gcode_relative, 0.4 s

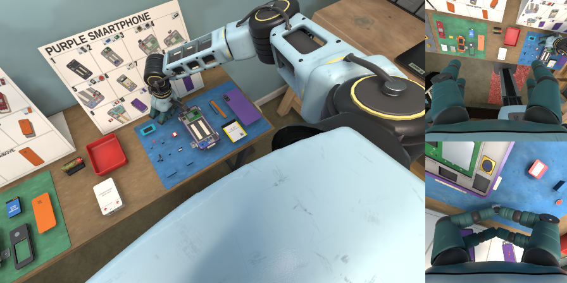R 523 -183 842, 10 4 -99, -32 95 0, 4, tips 19 -9 109, 19 11 110, -19 6 108, -19 -6 108. L 509 173 1317, 0 0 -100, 0 -100 0, 112, tips 19 66 131, 19 -66 131, -19 -66 131, -19 66 131. Base. Head -40 64. Camera 103 -43 1460, 33 -28 -90, -65 -76 0

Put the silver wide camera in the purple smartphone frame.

T1 G91 G1 X-19.0 Y-21.8 Z20.2 A0.1 B-0.3 C-19.3 S0.0
